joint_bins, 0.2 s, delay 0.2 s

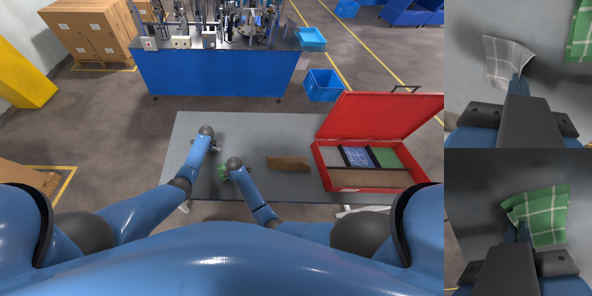R joints -26 1 92 -1 -87 -77, 425 -52 814, 10 2 -99, 97 22 10, 11. L joints -16 25 65 -2 -80 -77, 603 77 853, 17 -1 -99, -98 5 -17, 3. Torso joints 759. Base. Head 0 58. Camera 99 0 1671, 53 0 -85, 0 -100 0

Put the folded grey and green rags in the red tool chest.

128 129 127 128 128 128 14 128 128 129 128 128 128 2 128 128 128 128 128 128
